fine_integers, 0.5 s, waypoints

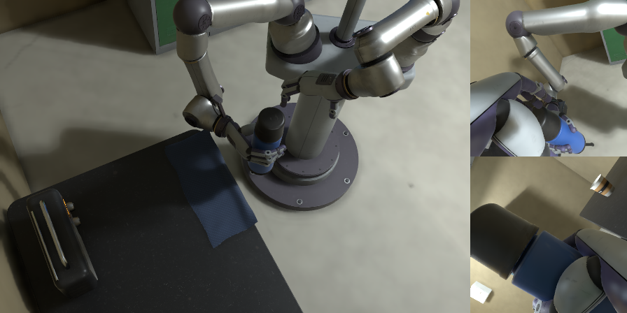R 435 -199 912, -15 98 11, 99 15 0, 35, tips 17 24 134, 25 80 137, 6 70 137, -14 76 133. L 419 -147 1080, 0 0 -100, 38 92 0, 100, tips 17 7 137, 28 -109 138, 6 -110 138, -17 -110 134. Camera 1124 -341 2137, -45 2 -89, -9 99 7
43513,-19878,91166,-10185,-11958,-11416,3496,1684,2358,13444,2512,8011,13663,550,6996,13654,-1403,7597,13308,41916,-14709,108032,-6096,-30815,-45,9988,1697,662,13675,2786,-10940,13775,550,-11011,13753,-1711,-11012,13377

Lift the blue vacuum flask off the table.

41166,-12137,91098,-8499,-12972,-9436,2009,1780,5248,12758,2359,6247,13317,550,5908,13205,-1316,7005,13173,41919,-14695,108034,-6094,-30814,-30,10003,1701,662,13674,2810,-10939,13774,550,-11012,13749,-1720,-10973,13341
